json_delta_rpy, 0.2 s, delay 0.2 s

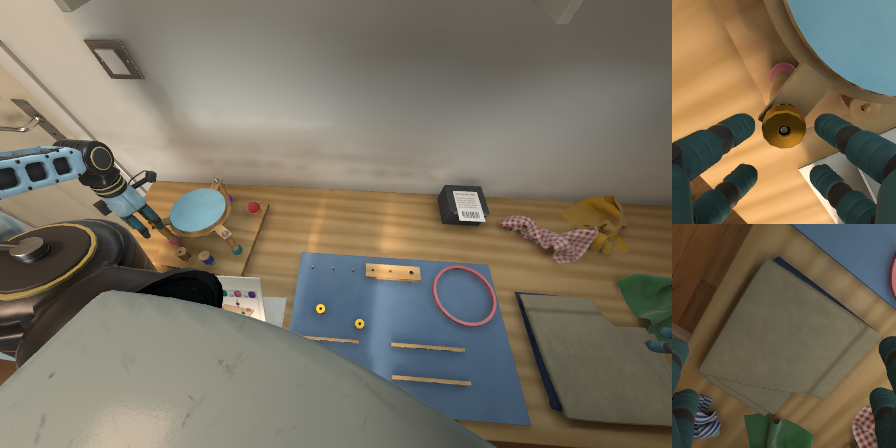R 378 -439 282, 0 0 -100, 50 87 0, 112, tips 19 -66 131, 19 66 131, -19 66 131, -19 -66 131. L 188 647 142, -9 0 -100, -8 -100 0, 35, tips 19 26 131, 19 -25 131, -19 -25 131, -19 25 131. Base. Head 29 57. Camera 113 34 710, 47 26 -84, 48 -88 0

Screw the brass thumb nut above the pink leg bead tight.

{"left": {"position": {"x": 1.9, "y": -4.5, "z": -0.3}, "rotation": {"roll": 0.0, "pitch": 0.1, "yaw": 15.8}}}
